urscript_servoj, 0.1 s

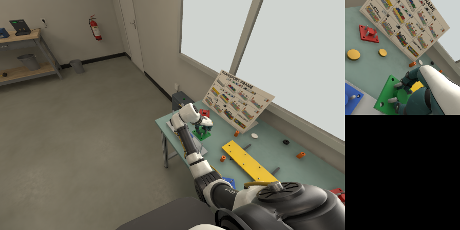R joints 19 5 89 -35 -104 67, 441 -369 950, -12 -3 -99, 15 -99 1, 23, tips 15 28 124, 23 66 125, 6 66 125, -10 43 56, -22 42 51. Torso joints 453. Base. Head -22 45. Camera 67 -34 1558, 65 -26 -71, -37 -93 0
servoj([0.3371, 0.0858, 1.5470, -0.6035, -1.8179, 1.1750])
rq_move(194)
set_thumb([0.015, 0.028, 0.124])
set_index([0.023, 0.066, 0.125])
set_middle([0.006, 0.066, 0.125])
set_ring([-0.010, 0.043, 0.056])
set_little([-0.022, 0.042, 0.051])
set_torso([0.453])
set_base([0.000, 0.000, 0.0000])
set_head([-0.3827, 0.7859])

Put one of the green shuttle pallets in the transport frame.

servoj([0.2887, 0.0015, 1.4753, -0.6609, -1.7225, 1.2490])
rq_move(235)
set_thumb([0.016, 0.048, 0.118])
set_index([0.022, 0.058, 0.123])
set_middle([0.006, 0.056, 0.120])
set_little([-0.021, 0.042, 0.051])
set_base([0.000, 0.000, -0.0001])
